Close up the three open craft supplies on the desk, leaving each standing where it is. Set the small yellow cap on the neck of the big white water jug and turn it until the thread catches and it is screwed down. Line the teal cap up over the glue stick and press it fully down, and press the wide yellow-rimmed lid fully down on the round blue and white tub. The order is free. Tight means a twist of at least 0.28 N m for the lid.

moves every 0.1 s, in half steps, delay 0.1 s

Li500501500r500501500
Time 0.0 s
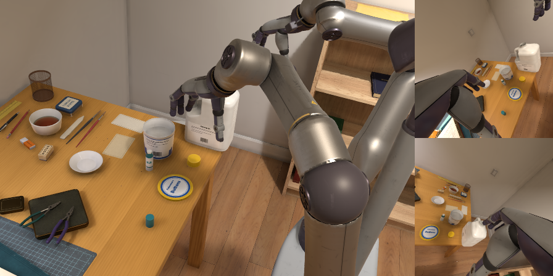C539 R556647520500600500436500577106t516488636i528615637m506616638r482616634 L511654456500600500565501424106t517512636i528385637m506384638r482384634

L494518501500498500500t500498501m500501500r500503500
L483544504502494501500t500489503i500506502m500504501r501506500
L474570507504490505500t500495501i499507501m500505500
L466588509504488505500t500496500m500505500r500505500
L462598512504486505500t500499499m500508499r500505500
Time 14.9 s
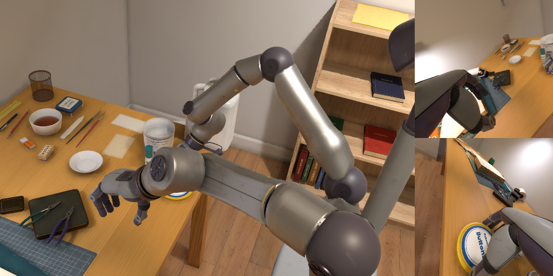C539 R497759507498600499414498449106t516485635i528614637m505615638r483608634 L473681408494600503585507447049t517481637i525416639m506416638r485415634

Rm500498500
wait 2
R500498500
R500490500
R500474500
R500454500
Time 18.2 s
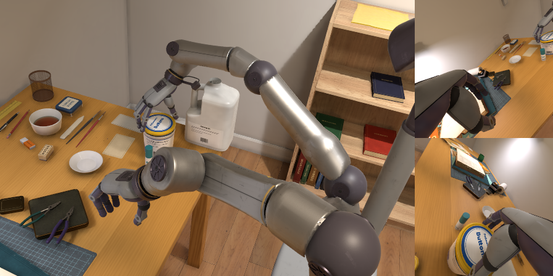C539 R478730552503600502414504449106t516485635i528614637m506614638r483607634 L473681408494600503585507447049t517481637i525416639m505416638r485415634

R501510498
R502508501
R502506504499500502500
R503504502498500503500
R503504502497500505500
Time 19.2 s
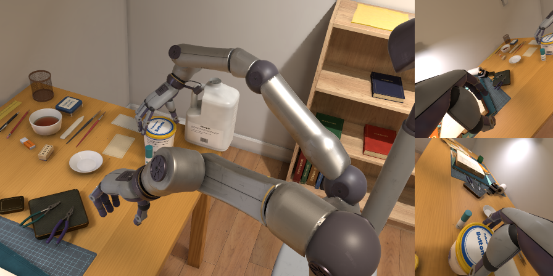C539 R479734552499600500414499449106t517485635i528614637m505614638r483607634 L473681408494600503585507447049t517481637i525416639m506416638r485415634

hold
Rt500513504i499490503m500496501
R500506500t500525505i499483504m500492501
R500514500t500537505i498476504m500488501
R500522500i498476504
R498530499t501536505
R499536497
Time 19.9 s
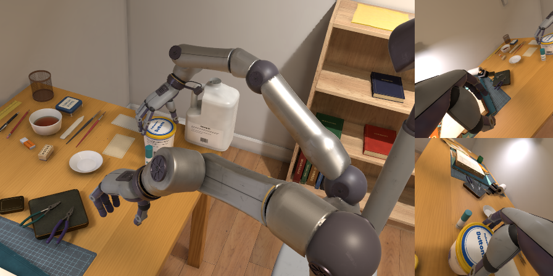C539 R479734552499600500414499450106t516486635i528613638m505613638r483607634 L473681408494600503585507447049t517481637i525416639m506416638r485415634

R501534498t501538505i498477504
hold
hold
R500518500t500519505i499489503m500494501
R500504500t500499500i500499500m500499500
R498502499i500501500m500501500r500501500
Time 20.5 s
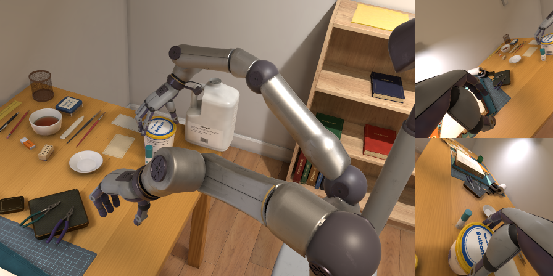C539 R479734552499600500414499449106t516485635i528614638m505613638r483607634 L473681408494600503585507447049t517481637i525416639m505416638r485415634

R500500500t500498499i500501500m500502500r500502500
Rt500497499i500502500m500502500r500503500
Rt500497498i500502499m500503499r500504500
Rt500493496i501510494m500509495r499513497
Rt500489493i501508494m500514492r498518492
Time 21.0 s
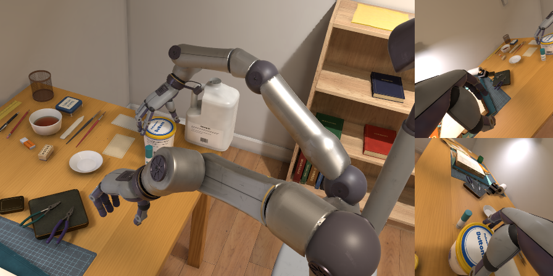C539 R479734552500600500414499449106t516480633i529617636m506617637r483611634 L473681408494600503585507447049t517481637i525416639m506416638r485415634

Rt500493495i501508494m500511493
R498496499i501506496r499509494
R501476498t499500499
R505456496502500501500t500498498i500498502m500497502r500498502
R526458488507502504500t500504502i499491506m500491506r501492506
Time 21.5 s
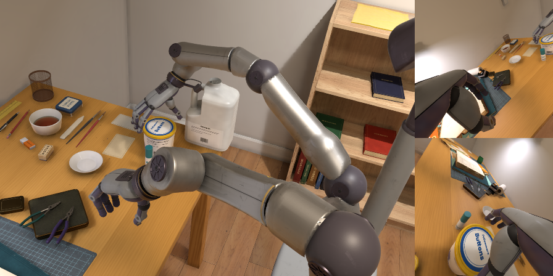C539 R479731552499600500414499449106t516473627i530629629m505629629r481629625 L473681408494600503585507447049t517481637i525416639m505416638r485415634

R549474479513504506500t501510506i499493504m500489507r501489507
R568482472518506509500t501512507i499492505m500494504r501494504
R579492465521508511500t500510505i499490504m500492503r501492503
R590500458523508512500t500507504i499487504m500489502r501489502
R595518454523508512500t500510503i499488501m500488501r501488501
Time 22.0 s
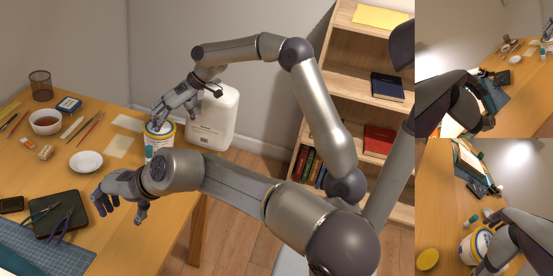C539 R495725545492598515411500454106t516485634i528615637m505616637r482617633 L473681408494600503585507447049t517481637i525416639m506416638r485415634

R587536460521506508500t500510502i499490500m500490500r501490500
R562564473514504504500t500509501i499489500m500488500r501489500
R532584487508502503500i499487500m500487500r501487500
R513582494t500508500i499494500m500489500r501489500
R504562498t500512500i500495500m500495500r500495500
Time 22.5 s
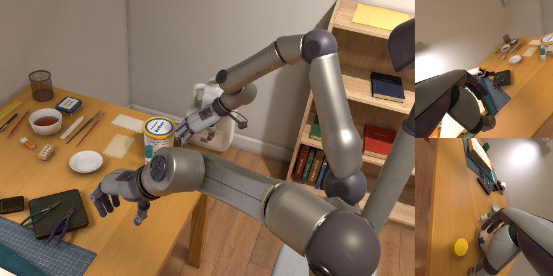C539 R511740539486594530409500458082t517497637i527595638m505597638r484597634 L473681408494600503585507447049t517481637i525416639m506416638r485415634

R500540500t500506500i500499500m500500501r500497500
R500526500t500509501i499492500m500497500
Rt500502500i500498500m500498500
R500504500t500504500i500498500
Rt501514499i500494499m500496499
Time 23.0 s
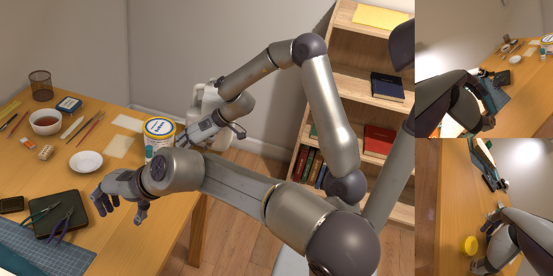C539 R511748538486595530409500458066t517509637i526590638m505592638r484593634 L473681408494600503585507447049t517481637i525416639m505416638r485415634

Rt500502500i500502500m500501500
Rm500501500
hold
R500502500t500499500i500499500m500498500r500498500
R503516499500502500500t500501500
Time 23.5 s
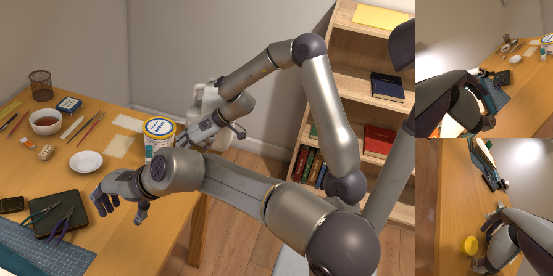C539 R511748538486595529409500458064t516512637i526592638m505592638r484593634 L473681408494600503585507447049t517481637i525416639m506416638r485415634

R503530499t500502500r500497500
R501534498t500504500i500498500
R500530500t500508500i500496500m500498500r500498500
R502522501t500501500i500499500m500499500
R500516500t500506500i500496500m500497500r501493500
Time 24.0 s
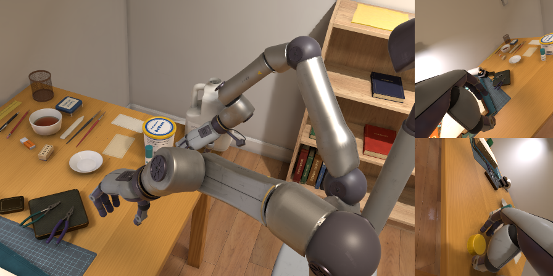C539 R511755538487595530409500459054t517517637i526587638m505589638r485589634 L473681408494600503585507447049t517481637i525416639m506416638r485415634

R500512500t500501500i500498500r500498500
R500510500t500507500i499492500m500493500r501494500
Rt500509500i499489500m500488500r501491500
Rt500504500i500495500m500489500r501490500
Rt500505499m500501500r500496500
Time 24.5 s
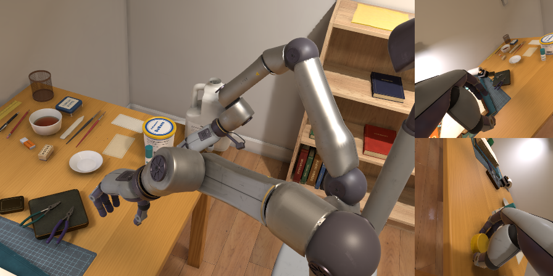C539 R511758538486595530409500459042t516522637i525580638m506580638r486579634 L473681408494600503585507447049t517481637i525416639m505416638r485415634

Rt501516496i500493498m500501498
Rt502524494i499489497m500498498
Rt502523494i499485497m500494498
R500496500t503522494i499483496m500492498
R500472500500498500500t503523494i498481496m500490498r500498500
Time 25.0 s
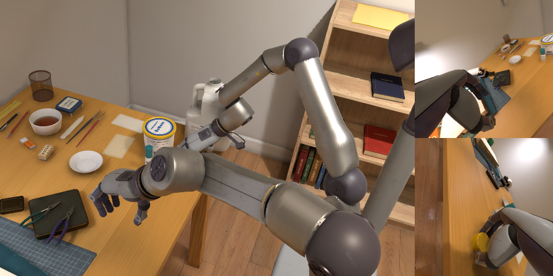C539 R511757538486595530409500459040t516525636i525582638m506582637r486578634 L473681408494600503585507447049t517481637i525416639m506416638r485415634

R500444500503494499500
R500416500503490499500m500491498
R500402500503488499500
R501394498504488500500
R500394500506488499500
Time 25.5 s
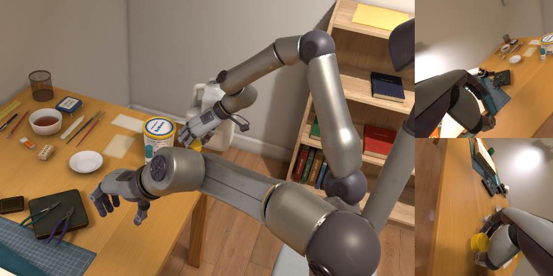C539 R511738538484594530413500451040t516525636i525581638m505581638r486576634 L473681408494600503585507447049t517481637i525416639m506416638r485415634

R500392500506488499500
R500394500504488500500
R502394501504488500500
R501392503504486500500
R501392506504486500500
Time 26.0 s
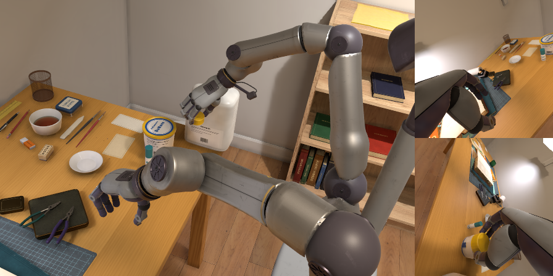C539 R511708538480592533419503442040t516525636i525581638m506581638r486576634 L473681408494600503585507447049t517481637i525416639m505416638r485415634

R506396513504484500500
R518414539504482500500
R527434566506480499500
R534462588507480500500
R539488596506482502500
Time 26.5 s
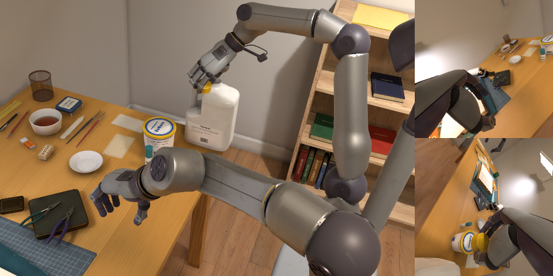C539 R516685549474591533430506429040t516525636i525581638m506581638r486576634 L473681408494600503585507447049t517481637i525416639m506416638r485415634

R541502599504482500500
R537504592506482499500
R528506572506486499500
R518510547504492500500
R508514524
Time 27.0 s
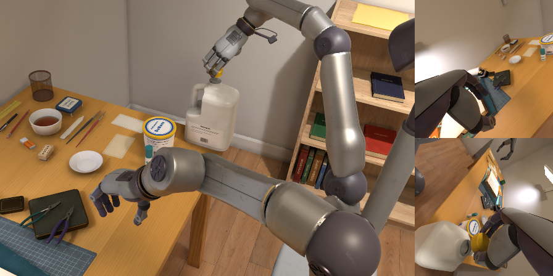C539 R525685571469589533441509420040t516525636i525581638m506581638r486576634 L473681408494600503585507447049t517481637i525416639m505416638r485415634

R502516508
R500510500
hold
R500500500
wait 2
R499504502490500496500
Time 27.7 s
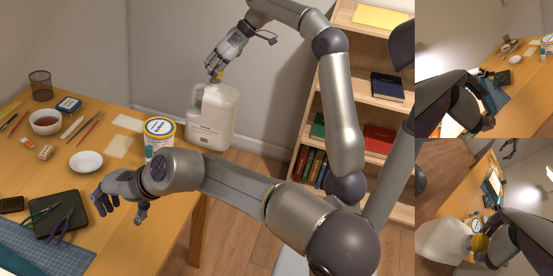C539 R526687573468589534442510419040t516525636i525581638m506581638r486576634 L473681408494600503585507447049t517481637i525416639m505416638r485415634

R497508505481500493500
R496512507478500491500
R497510505479500492500
R497510505484500492500
R497508505487500494500
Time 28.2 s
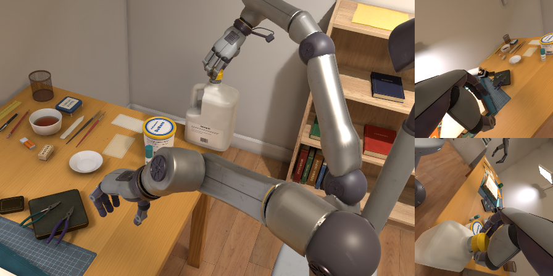C539 R525689573474594520442501418040t516525636i525581638m506581638r486576634 L473681408494600503585507447049t517481637i525416639m505416638r485415634

R496504502490500496500
hold
hold
hold
R501506498501500498500
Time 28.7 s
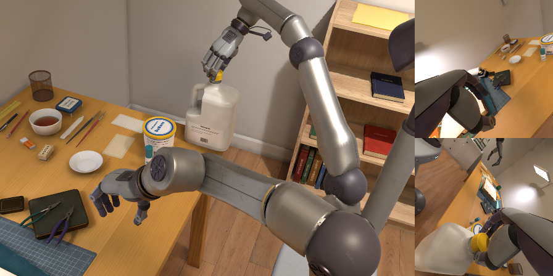C539 R525690574477596513442497418040t516525636i525581638m506581638r486576634 L473681408494600503585507447049t517481637i525416639m505416638r485415634

R501512498500500496500
R501514498500500496500
R500514500
R500514500
R500514500
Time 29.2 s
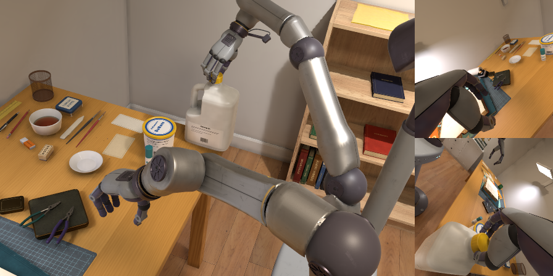C539 R525693573479597514442499418040t516525636i525581638m505581638r486576634 L473681408494600503585507447049t517481637i525416639m505416638r485415634

hold
hold
R501502498500512500500
R499502497500526500500
R499502497500540500500
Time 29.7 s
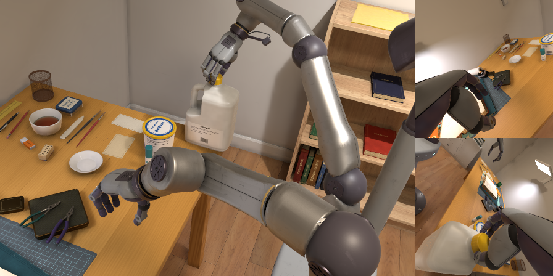C539 R525695573480597516435499424040t516525636i525581638m505581638r486576634 L473681408494600503585507447049t517481637i525416639m505416638r485415634

R499502497501550498500
R498502496501556498500
R497502498500558500500
R498502499500558500500t505524494
R498502499500556500500
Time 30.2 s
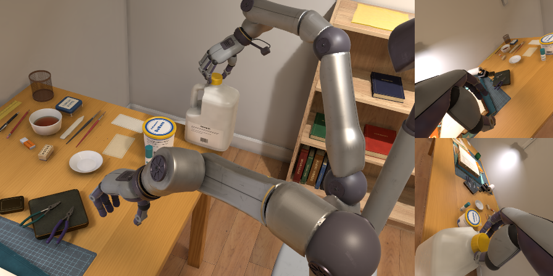C539 R525695573489597522408499460040t516525637i525581638m505581638r486576634 L473681408494600503585507447049t517481637i525416639m506416638r485415634

R498502499500556500500
R498504499501558498500
R498504499501556498500
R498504499500554500500
R498504499500552500500
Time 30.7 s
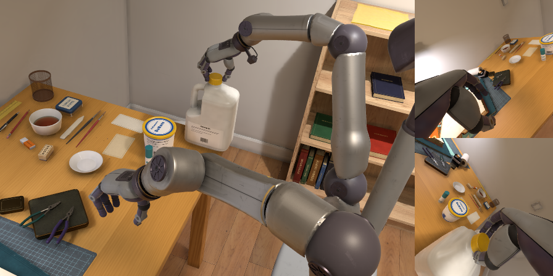C539 R525695573503597524401500512040t517525637i525581638m506581638r486576634 L473681408494600503585507447049t517481637i525416639m505416638r485415634

R498504499501550498500
R498504499501552498500
R497504501502554501500
R497504501502556501500
R497504501501556498500
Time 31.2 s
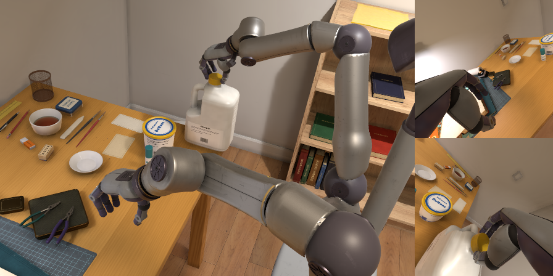C539 R524695573513597521418499557040t517525637i525581638m506581638r486576634 L473681408494600503585507447049t517481637i525416639m505416638r485415634

R496504502501558498500
R496502502501558498500
R498502503500558500500
R498504503500558500500
R498502503499558497500
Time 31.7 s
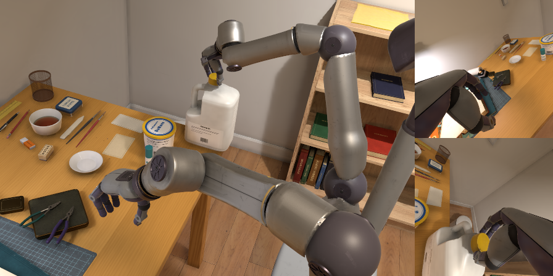C539 R524695573521597511458499591040t517525637i525581638m505581638r486576634 L473681408494600503585507447049t517481637i525416639m505416638r485415634

R498502503499558497500
R498504503501552498500t501512498i499491499m500496499
R499502502501540498500t499500500i500501500m500501500
R500502500500526500500t500499500r500501500
Rt501499500i500502500m500502500r500502500
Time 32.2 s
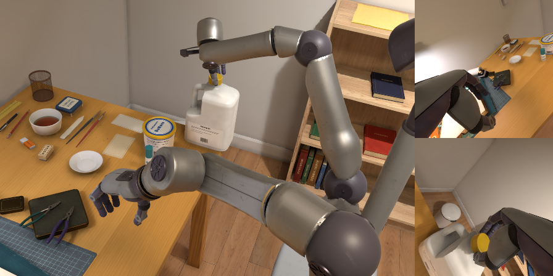C539 R523695573525597501501499600043t516523637i525582638m505582638r486576634 L473681408494600503585507447049t517481637i525416639m505416638r485415634

R500502500499504497500t501498500i500502500m500502500r500503500
Rt501498500i500502500m500502500r500504500
Rt500490500i501507500m500508500r499512500
Rt500491500i501506500m500506500r499512500
Ri500504500
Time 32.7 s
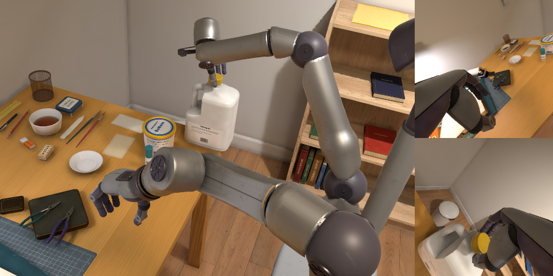C539 R523695573525597500504499600055t517517637i526588638m506588638r485585634 L473681408494600503585507447049t517481637i525416639m506416638r485415634

Rt500498500
R500500500500496500500
R501498498500482500500
R503498499498464499500
R503498499498444499500
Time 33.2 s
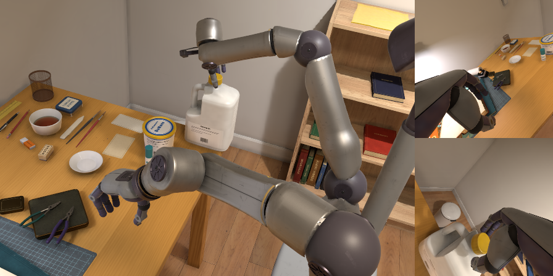C539 R524695573526597502495499600061t517513637i526590638m505590638r485590634 L473681408494600503585507447049t517481637i525416639m505416638r485415634

R502500497498426499500
R503498495500418500500
R505500496500416500500
R505500496500418500500
R504500498502422501500
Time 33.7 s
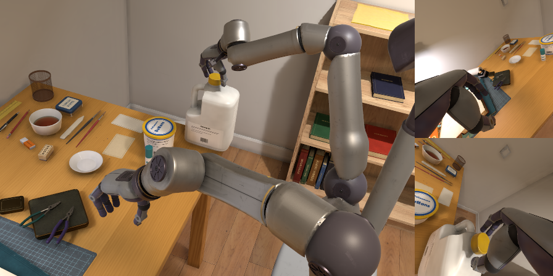C539 R524695573520596520426501567061t517513637i526590638m506590638r485590634 L473681408494600503585507447049t517481637i525416639m506416638r485415634

R504500500502432501500
R504498500502444501500
R504498500502450501500
R504500500500452500500
R502502501501450498500
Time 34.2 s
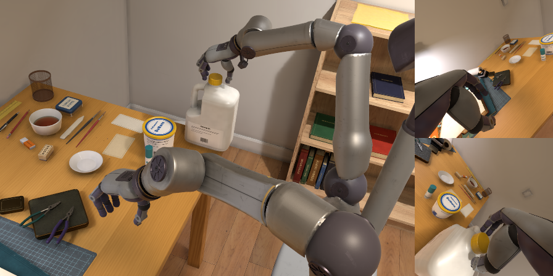C539 R525695573507596528403500524061t517513637i526590638m505590638r485590634 L473681408494600503585507447049t517481637i525416639m505416638r485415634

R500500500501450498500
R504500500500446500500
R503502499500438500500
R502500501502430501500
R503500502502424501500
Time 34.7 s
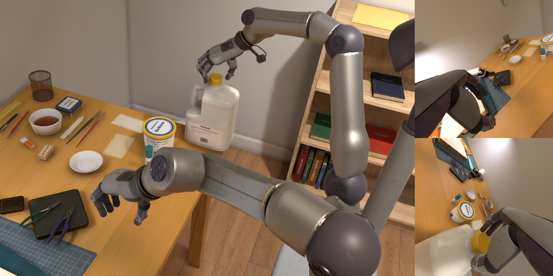C539 R525695573492595530404500472061t517513637i526590638m505590638r485590634 L473681408494600503585507447049t517481637i525416639m506416638r485415634

R505502503500422500500t500504500i500497500m500497500r500497500
R502504504500434500500t500510500i499491500m500491500r501491500
R502504504500454500500t500512500i499488500m500488500r501488500
R503502502498476499500t500511500i499488500m500488500r501488500
Rt500502499i500497499m500500499r500496500
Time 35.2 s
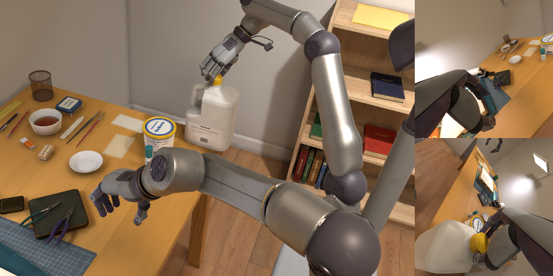C539 R525695573475594522433500425043t517522637i525582639m505581638r486581634 L473681408494600503585507447049t517481637i525416639m505416638r485415634

Rt501514496i499491497m500498498
Rt502527492i499483495m500494497
R503502499500502500500t502531491i498480495m500491497
R501504498500510500500t503531491i498477495m500488497r500499500
R499508497500520500500t503531490i498477494r500496500
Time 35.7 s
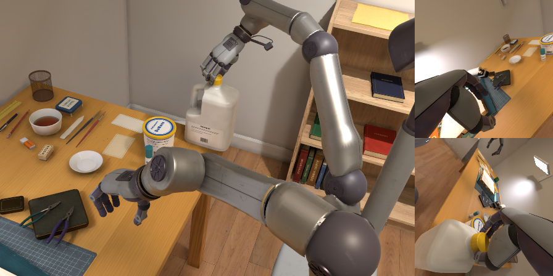C539 R525695574475594522434500425039t516526636i525582638m506581637r486578634 L473681408494600503585507447049t517481637i525416639m505416638r485415634

R499512497501530498500
R499516497499536497500t505532490
R498518499499542497500
R498520499501544498500
R497522498501542498500
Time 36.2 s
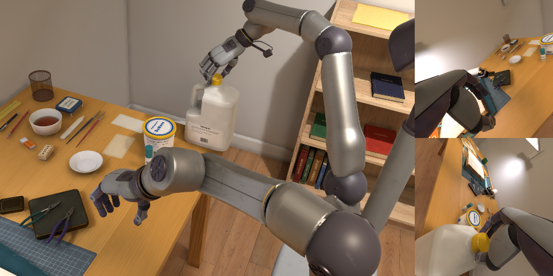C539 R525695573484594529412500453039t514525636i525581638m505580637r486575634 L473681408494600503585507447049t517481637i525416639m506416638r485415634

R497522498499542497500
R498522499499542497500
R498522499499542497500
R498522499499542497500
R497522501499542497500
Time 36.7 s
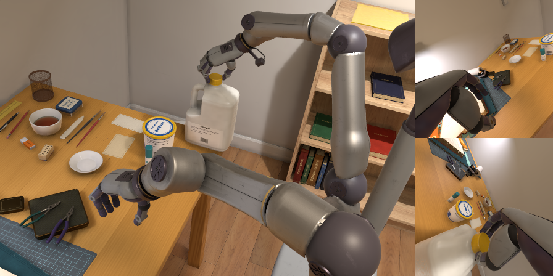C539 R525695573495594532401499487039t513525636i525581638m506580637r486575634 L473681408494600503585507447049t517481637i525416639m505416638r485415634

R499522502499542497500
R499522502499542497500
R498522499499542497500
R498520499498542499500
R498520499498542499500
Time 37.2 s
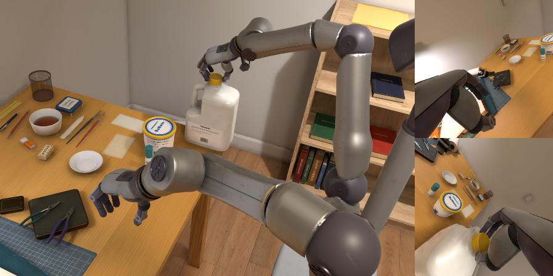C539 R524696573508594532403499526039t513525636i525581638m506580637r486575634 L473681408494600503585507447049t517481637i525416639m506416638r485415634

R497520501499542497500
R497520501499542497500
R497520501498544499500
R497520501498542499500
R497520501499542497500
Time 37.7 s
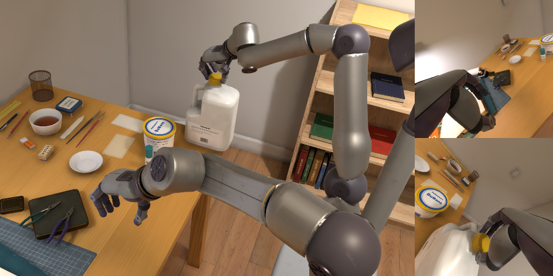C539 R524696573519595526421499561039t513525636i525580638m505580637r486575634 L473681408494600503585507447049t517481637i525416639m506416638r485415634

R497520501498542496500
R499520502497544498500
R499520502498544499500
R499520502499544497500
R499520502498542496500
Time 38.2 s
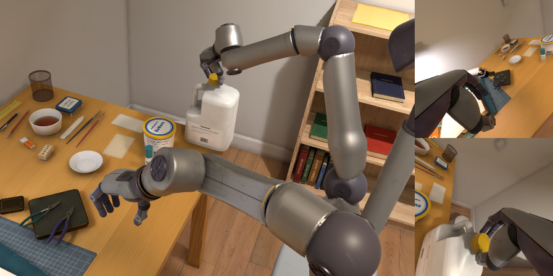C539 R524696573527595517450499587039t512525636i525580637m506580637r486575634 L473681408494600503585507447049t517481637i525416639m506416638r485415634

R499520502497542498500
R500520500497544498500
R502520501498544496500t509531490i498480495m500490497
R502518501498544496500
R502518501497546498500
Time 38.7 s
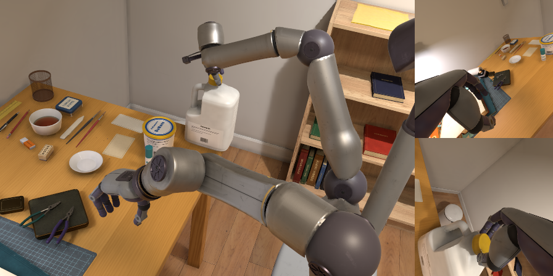C539 R523696573532595506486499599039t508525636i525579637m506580637r486575634 L473681408494600503585507447049t517481637i525416639m506416638r485415634

R502518501497546498500
R503518499497544498500
R503516499497536498500t514531491i499482496
R504516498497526498500
R504516498497516498500
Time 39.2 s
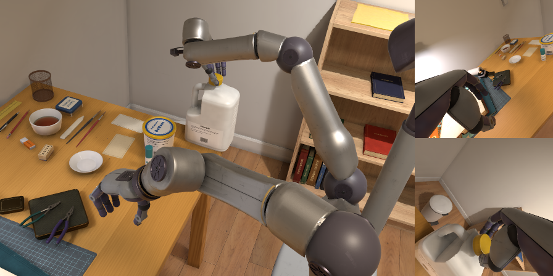C539 R523696574531595495521498598038t504525635i525578637m505581637r486575634 L473681408494600503585507447049t517481637i525416639m505416638r485415634

Rt517530492
Rt518530492i499484497
Rt519529492
R503514495t514521496i499489498m500493499
R504508498t504506500i500497500m500498500
